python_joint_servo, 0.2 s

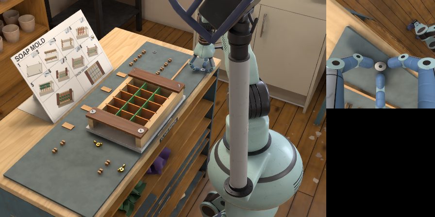R joints 51 38 99 9 39 -157, 303 -407 12, -1 0 -100, -16 99 1, 31, tips 0 -23 133, 21 11 132, -21 12 132. Torso joints 280. Base. Camera -285 1069 1168, 35 -66 -66, -88 -48 1
arm.servo_j([0.893, 0.668, 1.732, 0.156, 0.674, -2.749])
arm.gripper.move(0.031)
arm.move_thumb(0.000, -0.023, 0.133)
arm.move_index(0.021, 0.011, 0.132)
arm.move_middle(-0.021, 0.012, 0.132)
torso.move(0.280)
base.move(0.000, 0.000, 0.000)

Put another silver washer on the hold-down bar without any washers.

arm.servo_j([0.893, 0.673, 1.733, 0.158, 0.667, -2.750])
